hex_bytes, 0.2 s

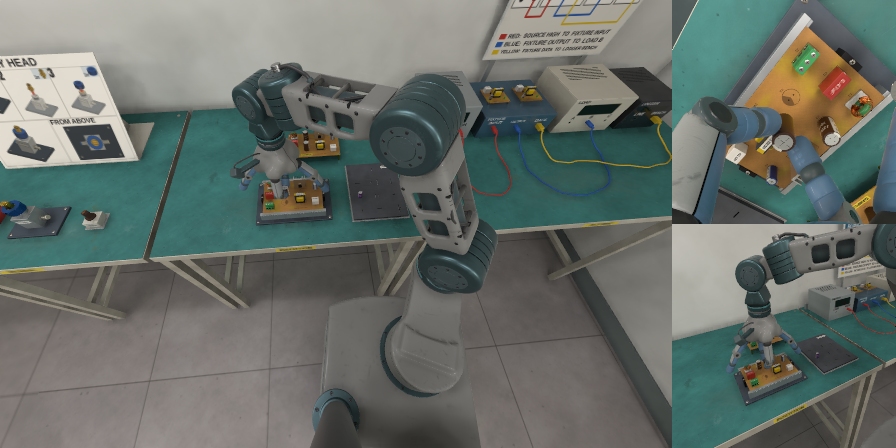R -136 543 429, 0 100 1, 2 -1 100, 14, tips 0 -16 157, 108 0 150, 0 17 157, -108 0 150. Camera 641, 0 86 51, 100 0 0

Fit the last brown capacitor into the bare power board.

85180683D8117EE715FFC800800800800800800800800800800800800
